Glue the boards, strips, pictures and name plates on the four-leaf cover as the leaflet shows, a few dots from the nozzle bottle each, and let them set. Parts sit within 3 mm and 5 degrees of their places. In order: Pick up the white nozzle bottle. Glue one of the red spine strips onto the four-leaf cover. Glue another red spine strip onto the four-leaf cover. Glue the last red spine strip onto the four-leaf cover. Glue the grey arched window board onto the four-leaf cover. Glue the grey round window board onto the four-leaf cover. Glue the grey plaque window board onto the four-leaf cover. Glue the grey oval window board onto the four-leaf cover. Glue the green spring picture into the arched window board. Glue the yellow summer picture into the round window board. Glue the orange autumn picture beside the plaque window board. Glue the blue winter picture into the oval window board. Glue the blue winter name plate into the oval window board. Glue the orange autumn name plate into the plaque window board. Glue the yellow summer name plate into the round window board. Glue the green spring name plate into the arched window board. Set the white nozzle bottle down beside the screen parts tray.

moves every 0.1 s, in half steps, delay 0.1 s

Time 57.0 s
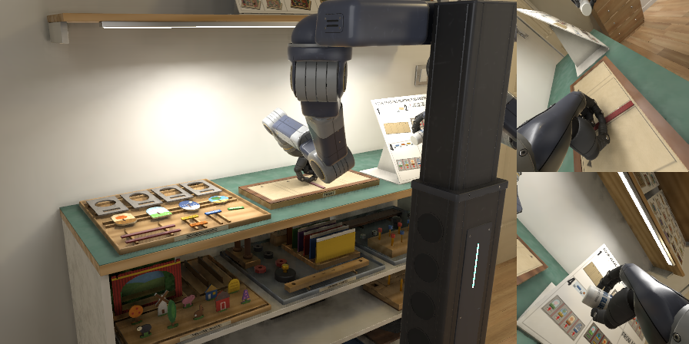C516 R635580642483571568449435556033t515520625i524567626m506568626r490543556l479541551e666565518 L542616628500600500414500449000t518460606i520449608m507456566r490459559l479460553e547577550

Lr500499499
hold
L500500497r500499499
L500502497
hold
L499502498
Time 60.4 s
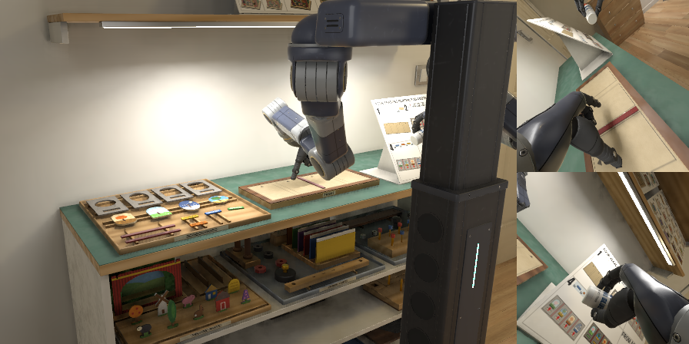C516 R635580642483571568449434556033t515520625i523567626m506568626r490543556l479541551e666565518 L542608628500600500414500449071t515512623i515395624m506457574r490460565l479461559e548576551

hold
hold
R494498495496500505500 L487496490500494500500t500498501i500502501
R487496492493500510500 L474494482500488500500t500490501i500510501
R478496491490502517500 L460494473500484500500t500489501i500511501
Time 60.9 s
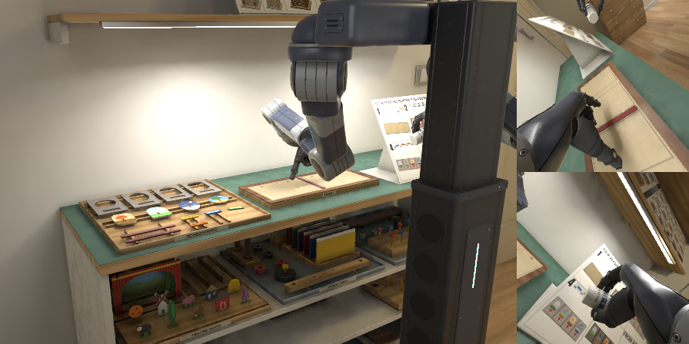C516 R634580642480572566451434558033t515520625i523567626m506568626r490543556l479541551e668564518 L539608627500600500417500445067t515510624i515398625m506457574r490460566l478461560e547577550

R472496489487502522500 L448492466500478500500t500487501i500513501
R469496485483502525500e515486504 L441490461500474500500i500513500
R469496485482502526500 L440488462500474500500i500513500e497514482
R469496488483502528500 L440490462500474500500i500511500
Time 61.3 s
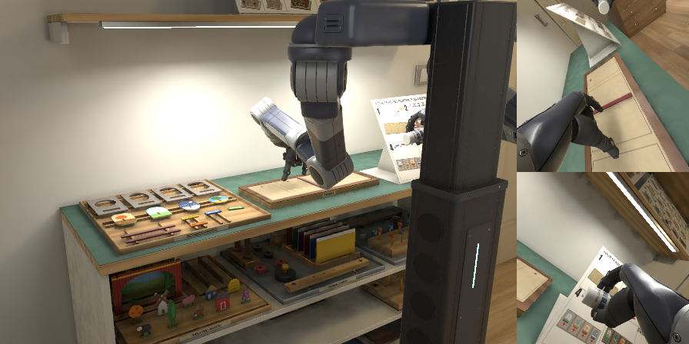C516 R627580639468575558465434566033t515520625i523567626m506568626r490543556l479541551e672560518 L527606619500600500428500430044t515496627i515415625m506457574r490460566l478461560e546581546

R469498488483502528500 L440490462500474500500t500499498i500512500
R469498488483502528500 L439490461500474500500t500493499i500512500
R468496487483502528500 L439490461500474500500t500490500i500512500e493506490
R469496485483502528500 L439490461500474500500t500490500i500505500
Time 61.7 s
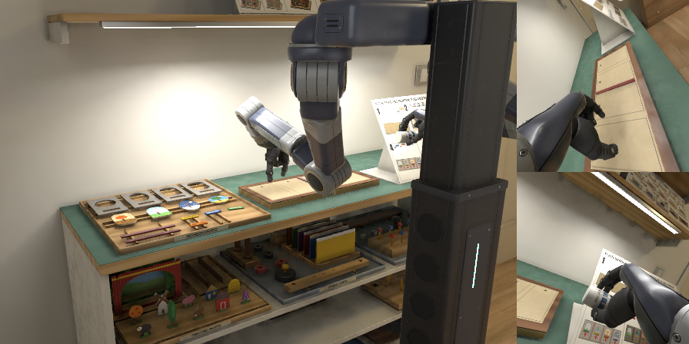C516 R619580637452574548480437575033t515520625i523567626m506568626r490543556l479541551e676556520 L513604611500600501444500417032t515491625i515429625m507457574r490460566l478461560e544583542

R470498487482502526500 L439490461500474500500t500489500i500505500
R470500487483502525500 L439490461498474501500t500490500i500504500
R469498485485500526500 L437490462498474501500t500489500
R469496485483502528500 L437492462500474500500i500501500e490500503
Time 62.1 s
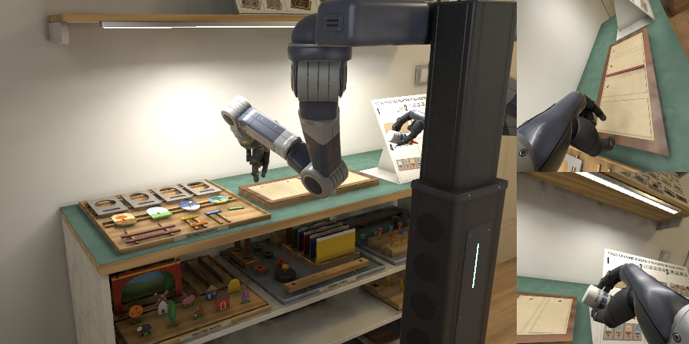C516 R612580634438568540493445583033t515520625i523567626m506568626r490543556l479541551e679553523 L500602603500600500462500408017t515478625i515435626m507457574r490460566l478461560e541584541

R468498487482502526500 L439492461500474500500t500496499i500506499m500500499r500500499l500500499
R468498487482502526500 L439490461500474500500t500497500i500501500m500499500r499500500
R466498485483502528500 L440492460500474500500t500497499i500503499
R455500483483500525500 L443496457500474500500t500493499i501505499m500500498r500500498l501500498
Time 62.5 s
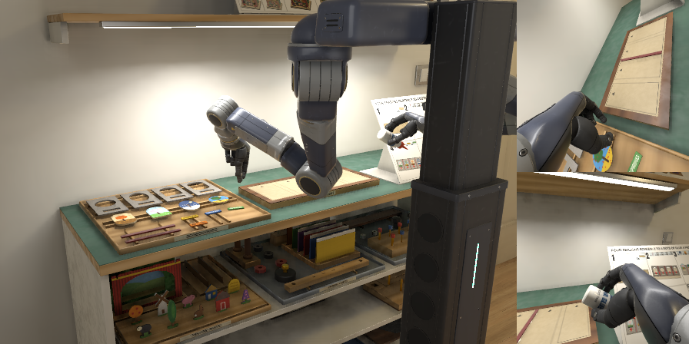C516 R604579631426559532504457590033t514520625i523567626m506568626r490543556l479541551e681552526 L486600595500600500481500402011t515473624i515437625m507456574r490460566l478461559e538584542

R442502483484496522500 L447498452500476500500t500499500i500499500m499500500r500500501l501500500e488502501
R432504478486494518500 L449500448498476501500t500496499i500503499m500500499r500500499
R426504478486492515500 L452502446498478501500t500501501i499495501m500500501r500500501
R423504477487492512500 L451504444500478500500m500500501r500500501l500500501
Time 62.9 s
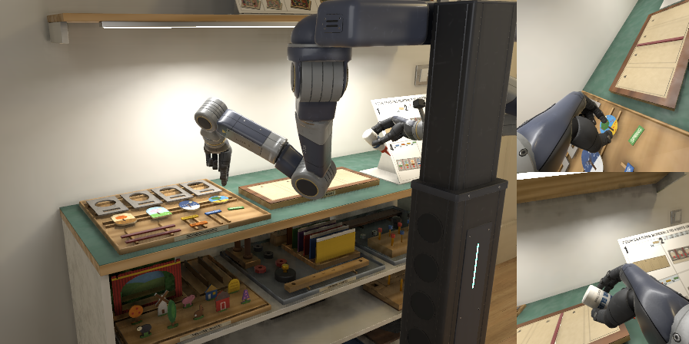C516 R589580627417551522506469595033t514520625i523567626m506568626r490543556l479541551e686553538 L475600584500600500499500400006t515469624i516440624m506456573r490460565l479461559e535585541

R423504477488492511500 L450504445500478500500
R425504476490492513500 L451502447501478502500e482498503
R425506476490492513500 L452500446501478502500
R424506474488492511500 L454500445500478500500
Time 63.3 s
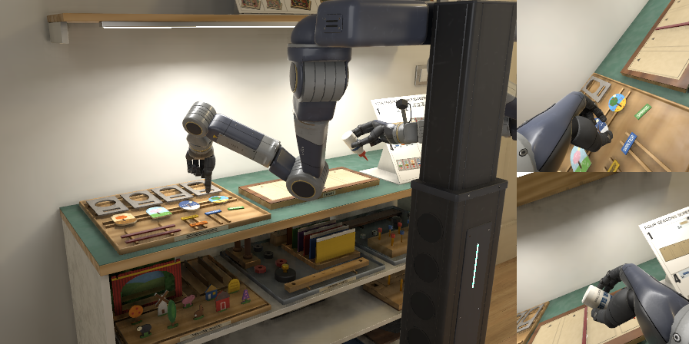C516 R574581622412545514503477597033t514520625i523567626m506568626r490543556l479541551e687557551 L465601574500600500514501401009t515471625i515436625m506456574r490460566l479461560e532585541

R425506476488492511500 L453502443500478500500
R425506476488492511500 L451504444500478500500
R425504476488492511500 L452502446498478501500
R425504476488492511500e448548541 L452500446498478501500e472490509
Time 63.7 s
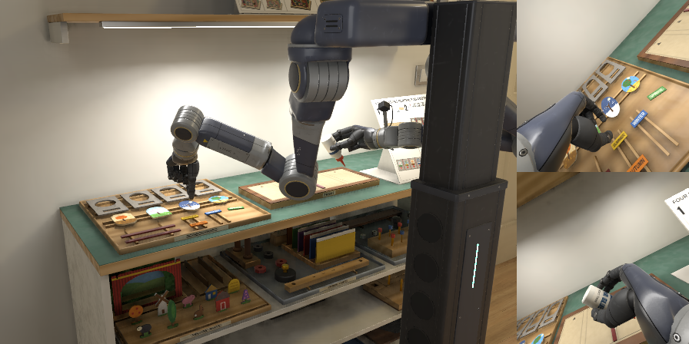C516 R557582617407538504499486599033t514520625i523567626m506568626r490543556l479541551e680568563 L454602562500600500531500405009t515471625i515436625m506456574r490460566l479461560e527585541

R425504476488492511500 L452500446500478500500
R425506479490492513500e438548524 L452502446500478500500
R426508478490492513500 L453506443500480500500
R428512476490492510500 L457514445500484500500
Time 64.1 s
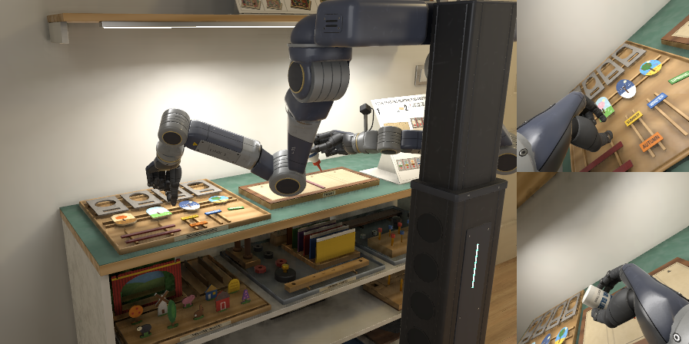C516 R538584612404528494493495600032t514520625i523567626m506568626r490543556l479541551e664581571 L442603549500600500548500412009t515471625i515436625m506456574r490460566l479461560e517583542

R429518475492494509500e435538496 L462522446498488501500
R442528476493494508500 L467528452
R458534477497494502500 L475528459
R472532483498496501500 L483522470
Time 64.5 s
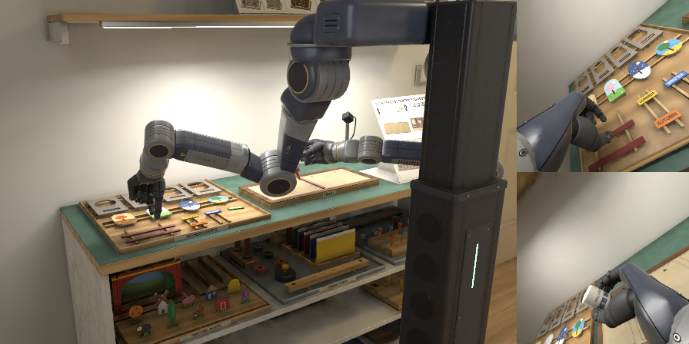C516 R524589607403523488488500599032t514520625i523567626m506568626r490543556l479541551e652588568 L435608539500600500552500415009t515471625i515436625m506456574r490460566l479461560e511582540

R482524486 L489516478
R494512492500498500500 L496508488
hold
R503500498t502511498m500497499
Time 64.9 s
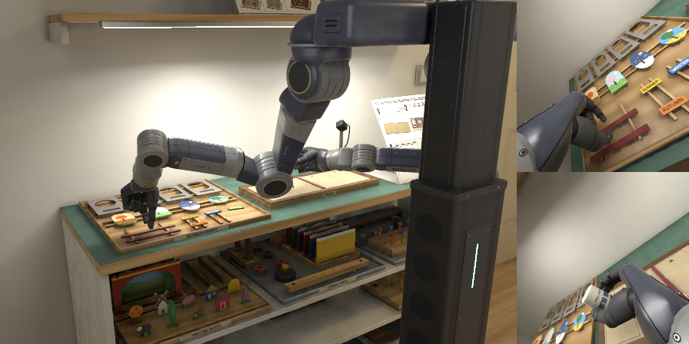C516 R521593605403522487486500599032t514520625i523567626m506568626r490543556l479541551e649590566 L433611536500600500552500415009t515471625i515436625m506456574r490460566l479461560e510583538

hold
L502498499
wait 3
R503500500
R506500501 L503498500
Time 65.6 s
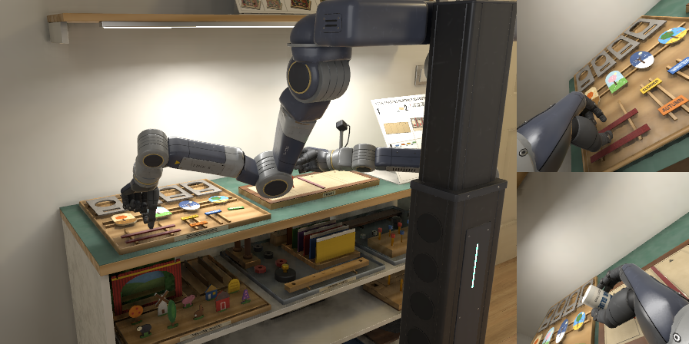C516 R521593605403522487486500599032t515520625i523567626m506568626r490543556l479541551e649590566 L433611536500600499552500415009t515471625i515436625m506456574r490460566l479461560e510583538

R506500501
L503498500
hold
hold
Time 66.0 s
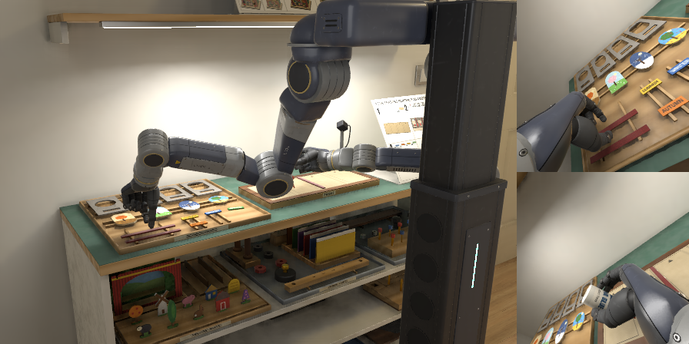C516 R522593605403522487486500599032t515520625i523567626m506568626r490543556l479541551e650589566 L433611536500600499552500415009t515471625i515436625m506456574r490460566l479461560e510583538

L502504499e499498506
L500510500
L500512500
L502514499
L502512499
